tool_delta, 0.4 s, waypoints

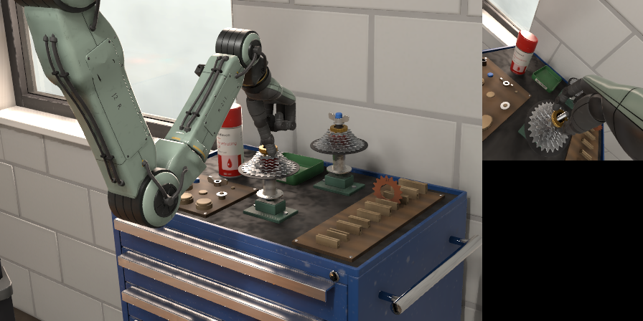R 33 506 1553, 0 100 1, 54 -1 84, 5, tips -1 40 149, 39 72 150, 8 54 83, -14 51 75. Base. Camera 656, -2 33 94, 100 5 0

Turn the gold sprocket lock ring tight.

R500500500500500500498t513501499i491499498m500500500r500499500 B500500500
